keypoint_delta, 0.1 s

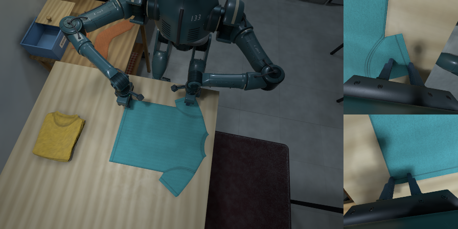R -189 870 372, 0 100 -1, -19 -1 -98, 34. L 123 870 392, 0 100 0, 19 0 98, 40. Base. Camera 884, 4 94 33, 100 -4 0

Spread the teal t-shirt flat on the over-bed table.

R499503499501501507499501498 L500503500500500500500501500
